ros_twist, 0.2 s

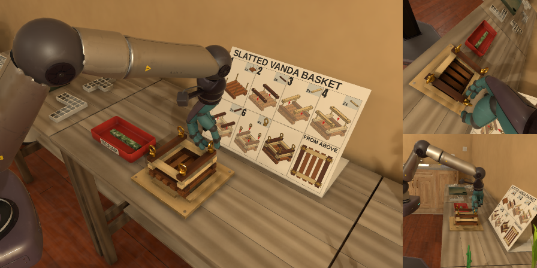R 596 -76 117, 15 -43 -89, -19 87 -45, 37, tips 15 21 124, 23 73 126, 6 73 126, -10 40 66, -21 39 59. Base. Camera 189 -617 672, 46 65 -61, 81 -58 -1

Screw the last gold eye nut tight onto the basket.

twist: {linear: {x: 0.000, y: 0.000, z: 0.000}, angular: {x: 0.00, y: 0.00, z: 0.00}}
gripper: {position: 0.029}
thumb: {thumb_x: -0.001, thumb_y: 0.020, thumb_z: 0.001}
index: {index_x: 0.000, index_y: -0.027, index_z: 0.000}
middle: {middle_x: 0.000, middle_y: -0.025, middle_z: 0.000}
ring: {ring_x: 0.000, ring_y: 0.000, ring_z: 0.000}
little: {little_x: 0.000, little_y: 0.000, little_z: 0.000}
cmd_vel: {linear: {x: 0.000, y: 0.000}, angular: {z: 0.00}}
